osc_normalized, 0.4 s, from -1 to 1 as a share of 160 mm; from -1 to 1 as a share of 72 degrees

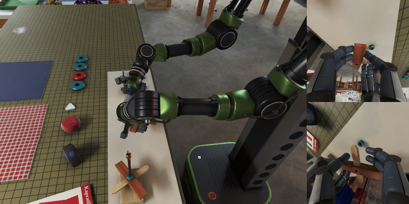R 620 22 73, 19 40 -90, -47 -76 -44, 37, tips 0 -28 145, 12 26 146, -12 26 146. L 605 95 76, -16 -32 -93, 89 -46 1, 20, tips 0 21 145, 12 -16 146, -12 -16 145. Base. Camera 638 618 712, -13 -71 -70, -99 14 4

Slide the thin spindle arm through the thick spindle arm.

[0.117, -0.116, 0.111, -0.048, -0.049, 0.056, 0.40, 0.000, 0.000, 0.000, 0.000, 0.000, 0.000, 0.000, 0.000, 0.000, 0.000, 0.000, 0.000, 0.000, 0.000, 0.000, 0.92, 0.000, 0.000, 0.000, 0.000, 0.000, 0.000, 0.000, 0.000, 0.000, 0.000, 0.000, 0.000]
